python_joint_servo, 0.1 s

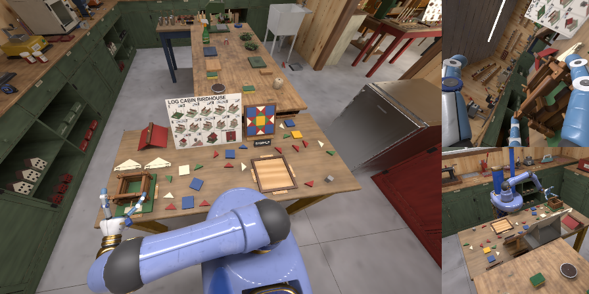R joints -98 74 -5 74 -86 97 -33, 258 534 151, 99 0 14, 14 -1 -99, 142, tips 0 -91 141, 80 46 140, -80 45 141. Torso joints 595. Base. Head -8 55. Camera 11 141 769, 57 -8 -82, -14 -99 0
arm.servo_j([-1.716, 1.299, -0.082, 1.288, -1.503, 1.689, -0.571])
arm.gripper.move(0.142)
arm.move_thumb(0.000, -0.091, 0.141)
arm.move_index(0.080, 0.046, 0.140)
arm.move_middle(-0.080, 0.045, 0.141)
torso.move(0.595)
base.move(0.000, 0.000, 0.000)
head.move(-0.140, 0.961)

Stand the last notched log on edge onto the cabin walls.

arm.servo_j([-1.716, 1.299, -0.082, 1.290, -1.504, 1.688, -0.570])
arm.move_thumb(0.000, -0.091, 0.142)
arm.move_index(0.039, 0.040, 0.150)
arm.move_middle(-0.044, 0.040, 0.150)
head.move(-0.141, 0.960)
